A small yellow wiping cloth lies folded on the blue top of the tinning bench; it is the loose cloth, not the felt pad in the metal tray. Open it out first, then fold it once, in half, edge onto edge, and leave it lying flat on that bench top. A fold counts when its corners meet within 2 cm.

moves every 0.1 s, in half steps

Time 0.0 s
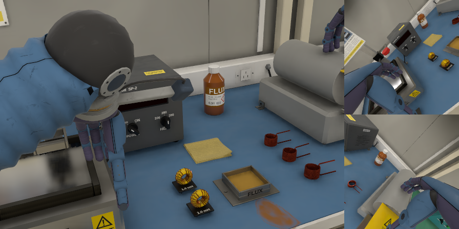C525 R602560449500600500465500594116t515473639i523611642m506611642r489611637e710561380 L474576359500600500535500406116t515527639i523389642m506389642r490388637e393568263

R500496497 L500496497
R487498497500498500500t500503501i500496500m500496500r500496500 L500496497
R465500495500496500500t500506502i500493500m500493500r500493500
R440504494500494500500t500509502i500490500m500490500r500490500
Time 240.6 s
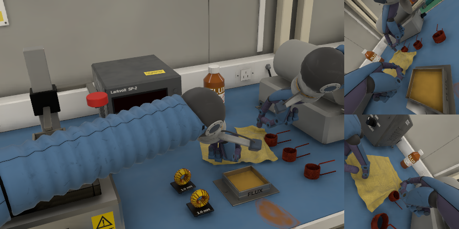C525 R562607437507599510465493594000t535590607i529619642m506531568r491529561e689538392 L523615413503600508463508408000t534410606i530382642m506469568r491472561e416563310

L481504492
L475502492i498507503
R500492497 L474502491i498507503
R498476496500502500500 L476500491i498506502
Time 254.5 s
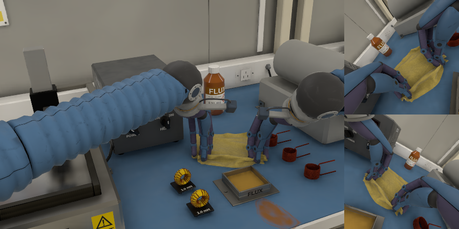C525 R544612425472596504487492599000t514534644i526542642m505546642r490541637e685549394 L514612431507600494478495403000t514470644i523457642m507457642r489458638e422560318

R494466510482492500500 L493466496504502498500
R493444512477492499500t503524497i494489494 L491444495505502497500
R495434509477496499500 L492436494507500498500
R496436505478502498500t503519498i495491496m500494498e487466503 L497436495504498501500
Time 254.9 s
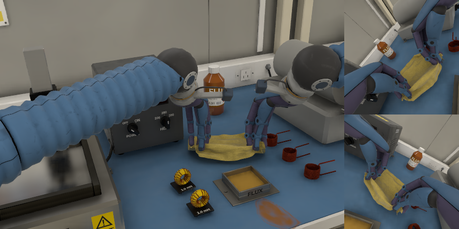C525 R543603427473596489483507598000t513534644i525542642m505546642r490541637e685543394 L512603431509600497477499403000t514469644i523457642m507456642r489458638e420556316

R496436502483508496500t502511499i496494497m501496499 L500436497503496503500
R497436500485510496500 L500436497503494503500
R500440500485512496500m500495498 L498442496502494501500e505472507
R500438497487514497500 L500438497500494503500e508464509
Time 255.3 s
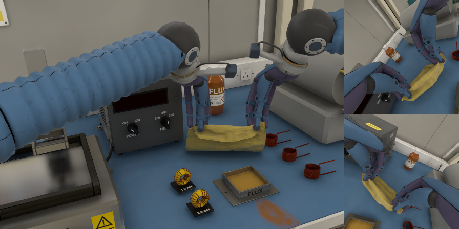C525 R543590427474594479490520598000t513534644i524543643m506547643r490541637e682536394 L512590430507600499481501402000t514469644i523457642m507456642r489458638e420548316

R500438497490514497500 L501438496499494504500
R500442497491512498500 L502440494498496506500
R498450496491510498500e485474503 L501450496499496504500
R500470497494508498500e486484501 L500470497500498503500
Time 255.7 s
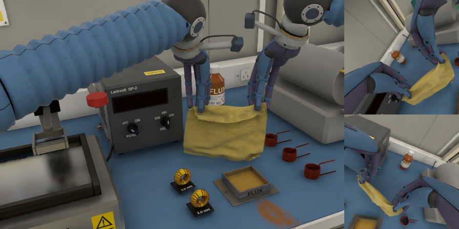C525 R543578427473593474500527596000t513534644i524543643m506547643r490541637e680530394 L513578430504600499484499401000t514469644i523457642m507456642r489458638e422541318

R500486497 L498488499
hold
hold
hold
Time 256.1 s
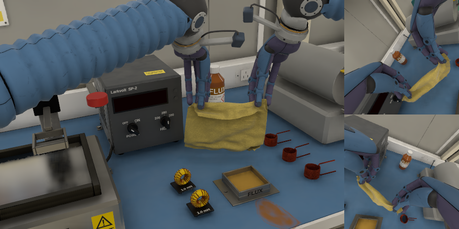C525 R543577427473593474502528596000t513534644i524543643m506547643r490541637e679529394 L512577430503600499485499401000t514469644i523457642m507456642r489458638e422540318

hold
L498496496
hold
L497496497
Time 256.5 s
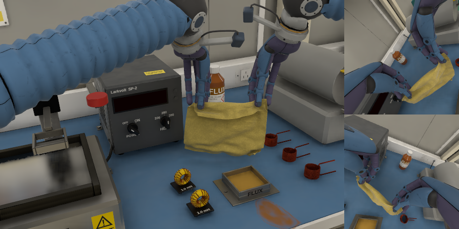C525 R543577427473593474502528596000t513534644i524543643m506547643r490541637e679529394 L512577430503600499485499401000t514469644i523457642m507456642r489458638e422540318

hold
hold
hold
hold
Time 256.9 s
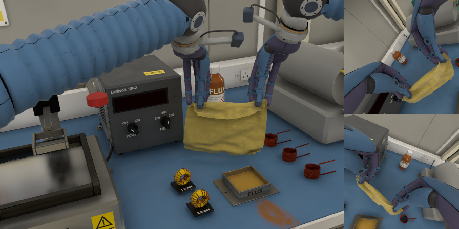C525 R543577427473593474502528596000t513534644i524543643m506547643r490541637e679529394 L512577430503600499485499401000t514469644i523457642m507456642r489458638e422540318

hold
hold
hold
hold
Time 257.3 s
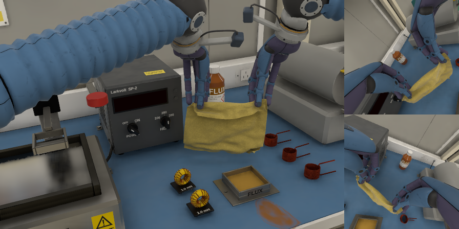C525 R543577427473593474502528596000t513534644i524543643m506547643r490541637e679529394 L512577430503600499485499401000t514469644i523457642m507456642r489458638e422540318

hold
hold
hold
hold
